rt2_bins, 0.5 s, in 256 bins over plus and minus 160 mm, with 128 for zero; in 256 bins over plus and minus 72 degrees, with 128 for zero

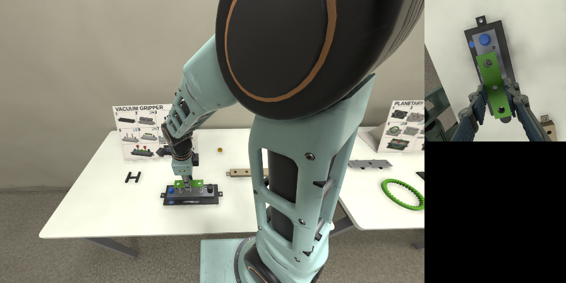R 311 223 126, 0 0 -100, 100 0 0, 31. Base. Camera 1 133 675, 70 -2 -71, -2 -100 0

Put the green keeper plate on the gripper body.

0 129 127 121 128 127 127 255 128 128 128
